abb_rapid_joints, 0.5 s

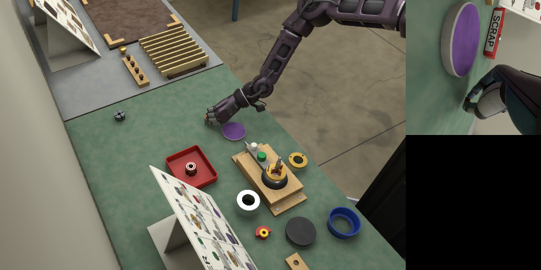R joints 52 71 -105 81 -40 -31 76, 480 -493 17, 42 -68 -61, 84 54 -3, 1, tips 13 28 104, 14 48 105, 6 37 56, -9 34 51, -18 34 46. Torso joints 798. Base. Camera 873 152 861, -31 -54 -78, -87 50 0
MoveAbsJ [52.4,70.8,-104.7,80.8,-39.8,-30.6,75.9], vmax, fine, tool0;
g_MoveTo 1.4;
Set_thumb [12.5,28.3,104.0];
Set_index [13.6,48.0,105.2];
Set_middle [5.6,36.5,56.4];
Set_ring [-8.8,34.4,50.8];
Set_little [-18.3,33.9,46.0];
Set_torso [797.7];
Set_base [0.0,0.0,0.0];

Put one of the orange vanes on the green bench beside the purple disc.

MoveAbsJ [46.8,70.1,-100.8,78.2,-52.3,-33.4,90.3], vmax, fine, tool0;
g_MoveTo 0.0;
Set_thumb [12.6,31.4,103.2];
Set_index [14.0,44.2,103.5];
Set_middle [5.5,36.5,56.3];
Set_ring [-8.9,34.4,50.9];
Set_little [-18.0,33.9,46.0];
Set_base [0.0,-0.2,0.0];
